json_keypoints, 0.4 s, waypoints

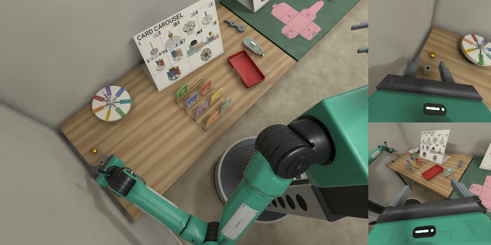R 399 -343 1037, 35 87 -35, 92 -39 -5, 110. L 287 815 866, 64 51 -57, 62 -78 1, 51. Base. Camera 44 525 1767, 31 -10 -95, -32 -95 0
{"right": {"points": [357.9, -447.4, 1079.2, 339.4, -317.9, 1040.6, 459.2, -368.0, 1034.1]}, "left": {"points": [209.3, 754.2, 934.8, 308.8, 787.1, 866.4, 264.4, 843.0, 865.9]}, "base": [0.0, 0.0, 0.000]}

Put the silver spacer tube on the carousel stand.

{"right": {"points": [358.4, -447.1, 1079.1, 340.0, -317.5, 1040.4, 459.8, -367.6, 1033.9]}, "left": {"points": [209.3, 754.3, 921.9, 308.7, 787.8, 853.5, 264.0, 843.5, 853.1]}}
